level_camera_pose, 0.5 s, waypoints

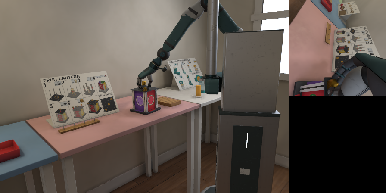R -10 270 1315, -3 96 26, -99 0 -11, 17, tips 15 30 124, 22 61 125, 4 62 125. Base. Camera 437, -1 24 97, 100 4 0
R497567579497596526401500489017t500500500i500500500m500500500 B500500500

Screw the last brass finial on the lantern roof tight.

R497567579501600506401500517001t504526490i498482494m500492497
